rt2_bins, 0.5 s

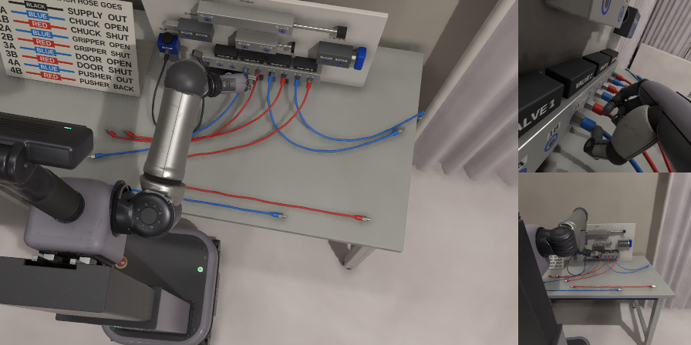R 549 -294 859, 53 -25 -81, -9 -97 24, 11, tips 14 23 91, 14 57 92, 5 37 62, -8 33 55. Base. Camera -178 -425 2281, 30 4 -95, 9 -100 -2

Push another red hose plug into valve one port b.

0 129 128 152 128 128 128 220 128 128 128 128 128 128 128 128 128 128 128 128 128 128 128
